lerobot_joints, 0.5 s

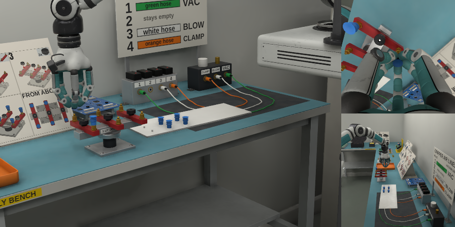R joints -47 61 58 0 60 71, 540 514 1016, 1 0 -100, 91 -40 1, 12, tips 0 -14 146, 13 -4 146, 8 11 146, -9 11 146, -14 -5 146. Torso joints 833. Camera -722 1301 1399, 71 -64 -28, -67 -74 -3
{"j1.pos": -47.0, "j2.pos": 61.2, "j3.pos": 58.5, "j4.pos": -0.4, "j5.pos": 59.9, "j6.pos": 71.0, "grip.pos": 7, "thumb_x.pos": 0.0, "thumb_y.pos": -14.4, "thumb_z.pos": 146.0, "index_x.pos": 13.3, "index_y.pos": -4.3, "index_z.pos": 145.8, "middle_x.pos": 7.8, "middle_y.pos": 10.9, "middle_z.pos": 145.7, "ring_x.pos": -8.7, "ring_y.pos": 11.0, "ring_z.pos": 145.8, "little_x.pos": -13.6, "little_y.pos": -5.0, "little_z.pos": 145.8, "t1.pos": 833.2}

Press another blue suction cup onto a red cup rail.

{"j1.pos": -46.8, "j2.pos": 63.3, "j3.pos": 57.5, "j4.pos": -0.4, "j5.pos": 58.9, "j6.pos": 71.4, "grip.pos": 0, "thumb_x.pos": 0.0, "thumb_y.pos": -0.3, "thumb_z.pos": 137.5, "index_x.pos": -6.2, "index_y.pos": 0.9, "index_z.pos": 133.2, "middle_x.pos": -3.2, "middle_y.pos": -5.1, "middle_z.pos": 133.7, "ring_x.pos": 2.6, "ring_y.pos": -5.5, "ring_z.pos": 133.5, "little_x.pos": 4.6, "little_y.pos": 2.1, "little_z.pos": 134.5, "t1.pos": 833.2}
